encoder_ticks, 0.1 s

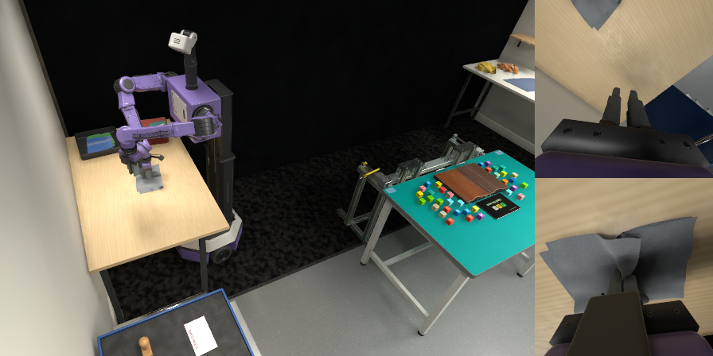R joints 106 -7 39 102 -68 -42 120, 359 15 814, 0 0 -100, -23 -97 0, 7. L joints 142 51 39 106 90 91 -142, 487 282 1096, 0 0 -100, -47 88 0, 16. Torso joints 810. Base. Camera 761 1651 2219, -47 -60 -65, -83 56 8
3260,1965,2497,3207,1278,1566,3411,7,3661,2626,2486,3250,3077,3087,433,16,810,0,0,2048

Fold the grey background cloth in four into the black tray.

3266,1966,2500,3211,1281,1564,3411,5,3660,2625,2487,3248,3078,3087,432,16,810,0,0,2048
